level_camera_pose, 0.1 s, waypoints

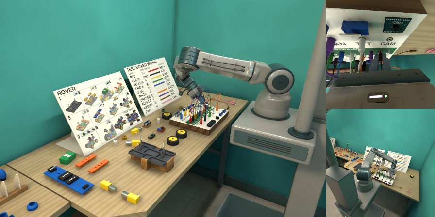R 265 547 1408, 64 72 -26, 39 0 92, 10. Base. Camera 609, 1 38 93, 100 -2 0
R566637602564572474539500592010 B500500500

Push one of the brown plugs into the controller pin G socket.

R566638602564572474538499592000
